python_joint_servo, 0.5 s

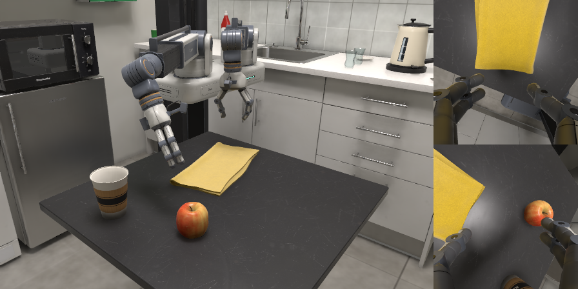R joints 60 90 166 28 -74 -22, 478 -678 120, 53 -1 -85, 63 -66 40, 100, tips 0 -59 146, 12 58 147, -12 58 146. L joints -56 95 162 -3 -92 76, 390 -316 134, 8 -1 -100, -94 -33 -7, 60, tips 0 40 145, 12 -38 146, -12 -38 146. Torso joints 558. Camera 1082 -1249 518, -58 71 -39, 77 64 1
right.servo_j([1.039, 1.571, 0.166, 0.494, -1.291, -0.385])
right.gripper.move(0.100)
right.move_thumb(0.000, -0.059, 0.146)
right.move_index(0.012, 0.058, 0.147)
right.move_middle(-0.012, 0.058, 0.146)
left.servo_j([-0.984, 1.657, 0.162, -0.059, -1.609, 1.319])
left.gripper.move(0.060)
left.move_thumb(0.000, 0.040, 0.145)
left.move_index(0.012, -0.038, 0.146)
left.move_middle(-0.012, -0.038, 0.146)
torso.move(0.558)

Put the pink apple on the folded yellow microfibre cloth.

right.servo_j([1.006, 1.561, 0.204, 0.539, -1.175, 0.202])
left.servo_j([-0.914, 1.679, 0.162, -0.066, -1.627, 1.321])
left.gripper.move(0.061)
left.move_index(0.012, -0.039, 0.146)
left.move_middle(-0.012, -0.038, 0.147)
